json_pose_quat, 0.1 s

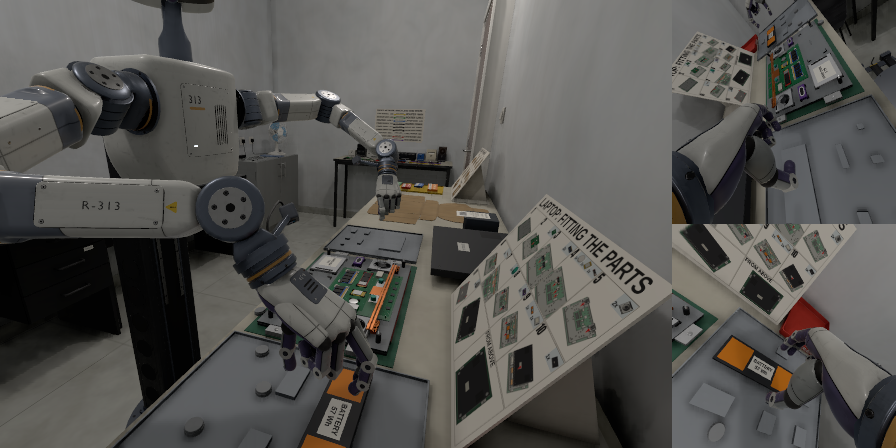R 572 -357 86, 0 0 -100, 100 2 0, 72, tips 15 3 124, 24 91 125, 6 90 125, -10 40 66, -21 39 59. L 495 323 91, 0 0 -100, -27 96 0, 34, tips 15 -13 109, 15 -80 110, 6 -44 75, -10 -40 66, -21 -39 60. Base. Camera 693 -665 380, -32 90 -30, 94 34 3
{"right": {"position": [0.572, -0.357, 0.086], "rotation": [0.000, 0.700, 0.714, -0.001], "gripper": 0.072, "thumb": [0.015, 0.003, 0.124], "index": [0.024, 0.091, 0.125], "middle": [0.006, 0.090, 0.125], "ring": [-0.010, 0.040, 0.066], "little": [-0.021, 0.039, 0.059]}, "left": {"position": [0.495, 0.323, 0.091], "rotation": [0.000, 0.138, -0.990, 0.000], "gripper": 0.034, "thumb": [0.015, -0.013, 0.109], "index": [0.015, -0.080, 0.110], "middle": [0.006, -0.044, 0.075], "ring": [-0.010, -0.040, 0.066], "little": [-0.021, -0.039, 0.060]}, "base": [0.000, 0.000, 0.000]}

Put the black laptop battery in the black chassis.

{"right": {"position": [0.574, -0.356, 0.081], "gripper": 0.073, "index": [0.024, 0.090, 0.125], "little": [-0.021, 0.039, 0.060]}, "left": {"gripper": 0.033}}
